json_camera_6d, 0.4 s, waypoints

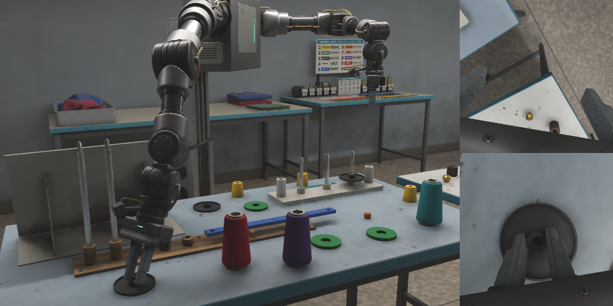R -205 267 941, -24 96 -17, -83 -11 55, 23. L 575 -195 1764, 2 97 22, 35 -21 91, 110. Camera 485, -2 -98 -22
{"right": {"position": [-0.205, 0.267, 0.941], "rotation": [-0.508, -0.268, -0.818, -0.828, -0.110, 0.550], "gripper": 0.023}, "left": {"position": [0.575, -0.195, 1.764], "rotation": [-0.938, -0.058, 0.342, 0.346, -0.215, 0.913], "gripper": 0.110}}

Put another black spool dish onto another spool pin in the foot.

{"right": {"position": [-0.205, 0.252, 0.938], "rotation": [-0.507, -0.269, -0.819, -0.829, -0.109, 0.549], "gripper": 0.017}, "left": {"position": [0.575, -0.195, 1.764], "rotation": [-0.938, -0.058, 0.341, 0.345, -0.215, 0.914], "gripper": 0.110}}
